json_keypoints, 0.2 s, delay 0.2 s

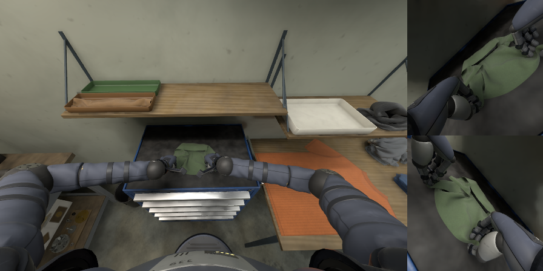R 481 -31 975, 1 0 -100, 92 39 0, 9, tips 16 31 124, 21 55 125, 4 56 125, -12 54 122, -27 58 109. L 469 158 981, -1 0 -100, -100 9 1, 0, tips 11 -41 124, 20 -48 125, 4 -50 126, -13 -47 121, -28 -49 109. Base. Head 0 49. Camera 128 0 1645, 66 0 -75, 0 -100 0
{"right": {"points": [480.2, -30.8, 1094.8, 467.6, -36.7, 974.7, 494.2, -25.4, 974.8], "thumb": [15.6, 31.2, 124.1], "index": [21.0, 54.6, 125.1], "middle": [4.2, 55.5, 124.9], "ring": [-12.3, 54.0, 122.0], "little": [-27.3, 57.8, 109.2]}, "left": {"points": [469.5, 158.2, 1101.5, 458.8, 159.0, 981.5, 478.7, 157.2, 981.4], "thumb": [11.2, -41.4, 124.2], "index": [20.1, -47.9, 124.8], "middle": [4.0, -49.6, 125.9], "ring": [-12.7, -46.5, 121.4], "little": [-27.7, -49.0, 109.5]}, "base": [0.0, 0.0, 0.000], "head": [0.001, 0.849]}

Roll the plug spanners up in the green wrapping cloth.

{"right": {"points": [479.8, -31.3, 1092.1, 470.7, -35.7, 972.1, 489.1, -27.9, 972.1], "thumb": [14.9, 38.3, 124.2], "index": [21.0, 46.9, 123.9], "middle": [4.2, 48.1, 125.2], "ring": [-12.4, 47.1, 121.1], "little": [-27.3, 49.7, 109.2]}, "left": {"points": [469.7, 158.0, 1101.5, 459.0, 158.8, 981.5, 478.9, 157.0, 981.4], "thumb": [18.2, -65.6, 113.7], "index": [19.3, -35.5, 119.6], "middle": [4.8, -41.2, 121.6], "little": [-27.6, -49.0, 109.4]}, "head": [0.001, 0.848]}
